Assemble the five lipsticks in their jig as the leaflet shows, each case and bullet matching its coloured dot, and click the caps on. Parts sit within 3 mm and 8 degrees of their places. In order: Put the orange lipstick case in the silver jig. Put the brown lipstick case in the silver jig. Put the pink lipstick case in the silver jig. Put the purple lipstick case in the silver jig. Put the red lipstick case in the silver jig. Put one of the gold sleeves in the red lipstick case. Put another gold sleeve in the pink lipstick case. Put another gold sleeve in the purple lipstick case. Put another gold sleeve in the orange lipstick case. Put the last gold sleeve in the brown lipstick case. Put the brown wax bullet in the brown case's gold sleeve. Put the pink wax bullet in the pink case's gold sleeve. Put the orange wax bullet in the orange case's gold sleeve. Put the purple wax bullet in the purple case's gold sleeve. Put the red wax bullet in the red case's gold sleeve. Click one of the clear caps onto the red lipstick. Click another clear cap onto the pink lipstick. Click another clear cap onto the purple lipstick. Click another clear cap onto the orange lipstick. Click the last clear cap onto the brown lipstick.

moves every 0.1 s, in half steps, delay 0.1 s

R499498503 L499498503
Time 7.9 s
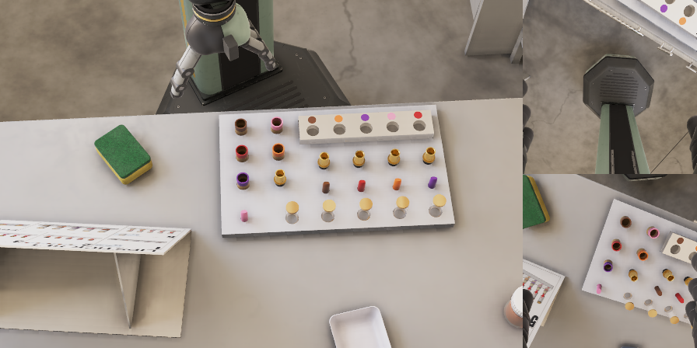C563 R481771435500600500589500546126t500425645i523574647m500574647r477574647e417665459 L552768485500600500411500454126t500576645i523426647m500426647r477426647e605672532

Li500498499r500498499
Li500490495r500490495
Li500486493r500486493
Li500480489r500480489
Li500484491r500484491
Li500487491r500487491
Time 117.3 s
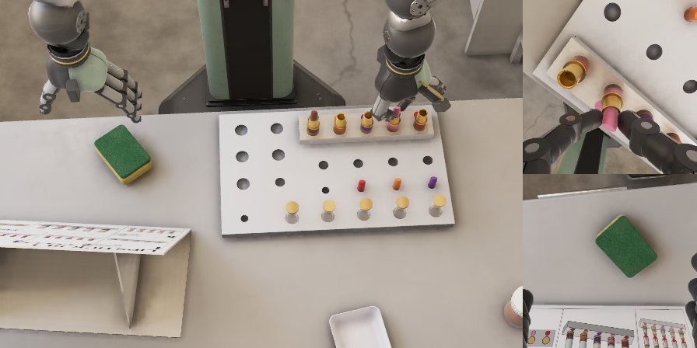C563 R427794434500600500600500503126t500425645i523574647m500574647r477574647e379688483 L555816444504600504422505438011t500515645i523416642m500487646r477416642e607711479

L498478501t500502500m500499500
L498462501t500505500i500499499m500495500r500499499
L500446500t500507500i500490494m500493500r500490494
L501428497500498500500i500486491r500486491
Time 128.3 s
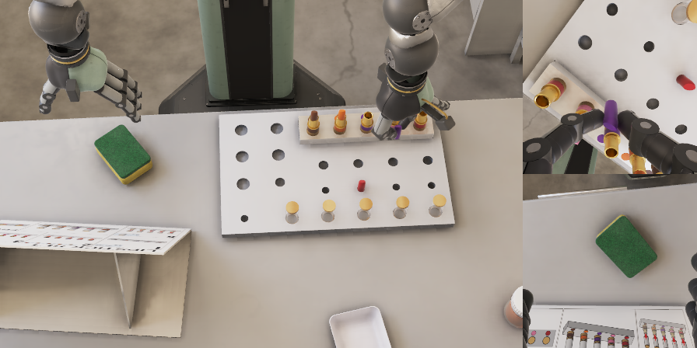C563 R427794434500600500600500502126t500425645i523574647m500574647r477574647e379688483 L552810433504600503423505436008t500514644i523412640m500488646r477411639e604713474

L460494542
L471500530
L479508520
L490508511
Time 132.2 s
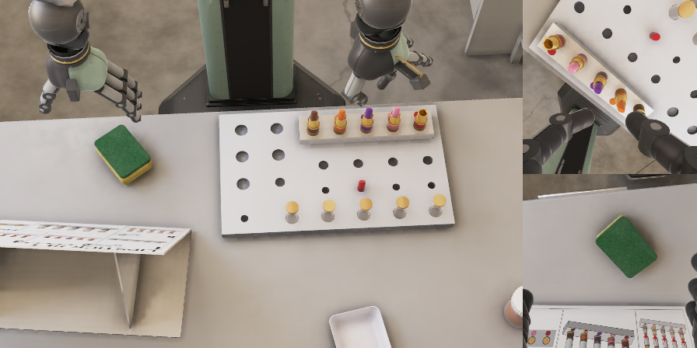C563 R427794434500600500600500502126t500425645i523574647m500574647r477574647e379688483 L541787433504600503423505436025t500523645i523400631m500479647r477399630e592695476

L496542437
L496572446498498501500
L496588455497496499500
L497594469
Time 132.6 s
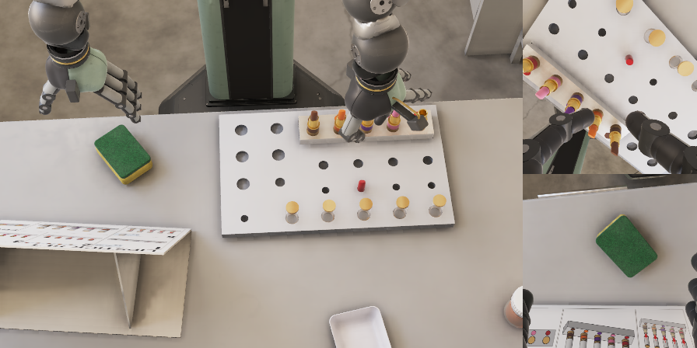C563 R427794434500600500600500503126t500425645i523574647m500574647r477574647e379688483 L540796421504600504424506435026t500523645i523397629m500479647r477398629e587700469

L497590481
L499576491498498501500
L501562497
L501544502
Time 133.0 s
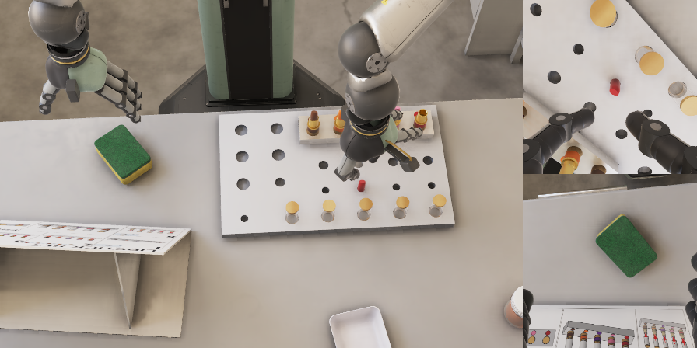C563 R427794434500600500600500503126t500425645i523574647m500574647r477574647e379688483 L539815415504600504426506433026t500523645i523397629m500479647r477398629e584711461

L502532503
L501516502
hold
L499498503
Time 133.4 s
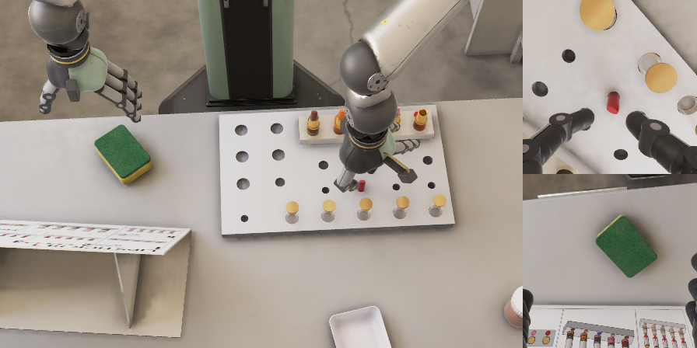C563 R427794434500600500600500502126t500425645i523574647m500574647r477574647e379688483 L539823415504600504426505433026t500523645i523397629m500479647r477398629e583715459

hold
L501500502500498500500t500499500m500502500r500499500
L501512502t500496500m500505500e500520493
L503524501t500492500m500505500e505536490
L503526501t500491501m500505500r500501501e504532491
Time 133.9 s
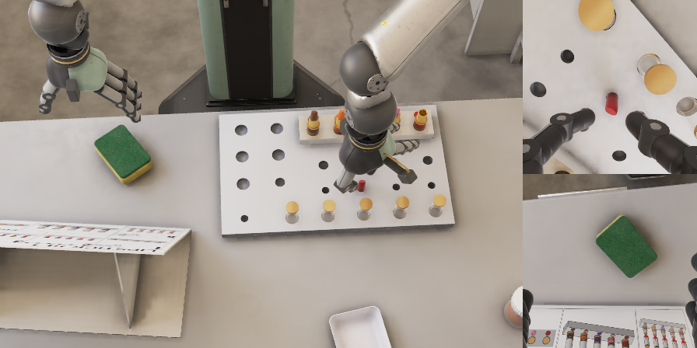C563 R427794434500600500600500503126t500425645i523574647m500574647r477574647e379688483 L539825415504600504426505433021t500521645i523397629m500482647r477396628e584719458

L501520502t500496500m500505500
L498510501t500495500m500505500
Lt500497499i500501501m500505498r500501501
Lt500495498i500504503m500508497r500504504
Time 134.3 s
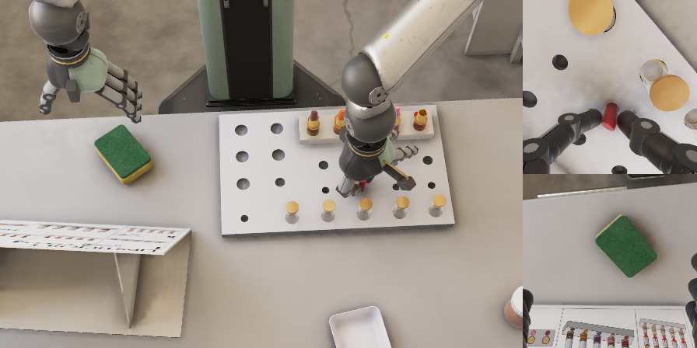C563 R427794434500600500600500503126t500425645i523574647m500574647r477574647e379688483 L539828414504600504426505432010t500515645i523397629m500487647r477397629e584721457

L501496502i500506505r500507506
L501486502t500495498i500507505r500507506
L502470503i500506505r500506505
L505452508i500506505r500504503
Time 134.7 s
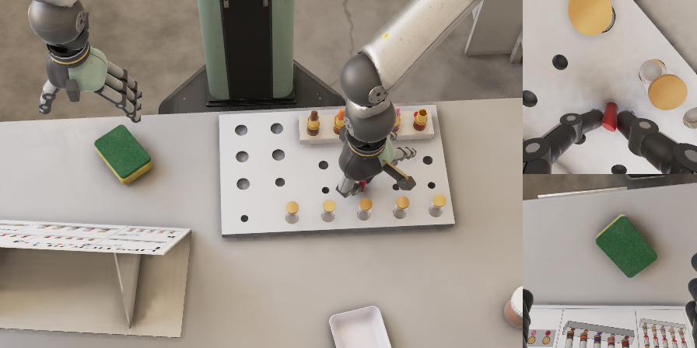C563 R427794434500600500600500503126t500425645i523574647m500574647r477574647e379688483 L539826414504600504426505432008t500514644i523404634m500488646r477403634e585719458

L512436516500502500500i500507504r500503502
L527428532500504500500i500503502
L541430547500504500500r500502502e540452548
L555446565500504500500i500504502r500504502e552460560
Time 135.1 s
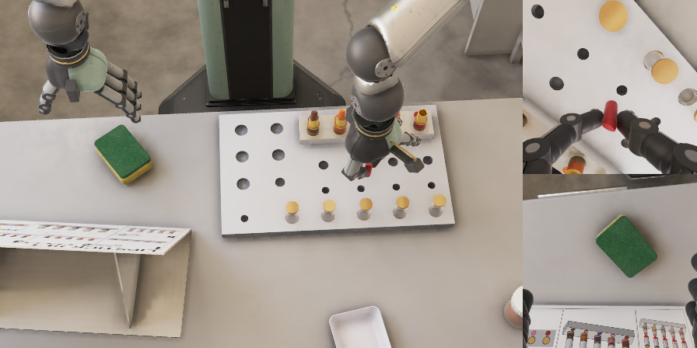C563 R426794434500600500600500503126t500425645i523574647m500574647r477574647e379688483 L544813419504600503425505434008t500514644i523410639m500488646r477407637e592711466

L563462574500504500500
L568480575502504499500
L566494572502504499500i500503502r500504502
L556506562502504499500
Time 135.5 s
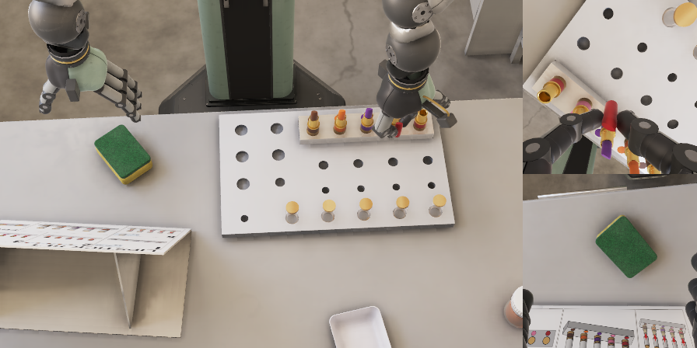C563 R427794434500600500600500503126t500425645i523574647m500574647r477574647e379688483 L558806434504600503423505436008t500514644i523414641m500488646r477411639e607709481

L544510551
L528514537502502499500
L515516524
L507512512
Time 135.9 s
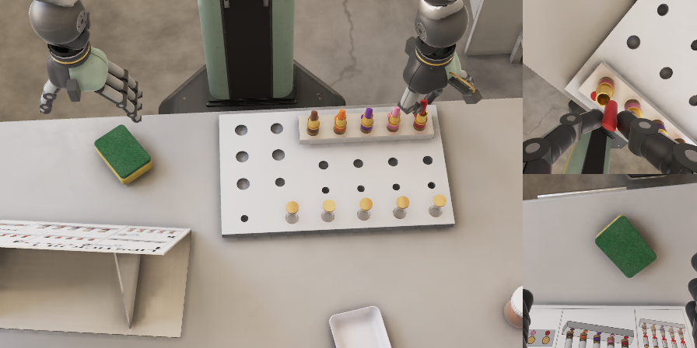C563 R427794434500600500600500502126t500425645i523574647m500574647r477574647e379688483 L566809443504600503422505438008t500514644i523415642m500488646r477414641e614713488

L503506505
hold
hold
hold
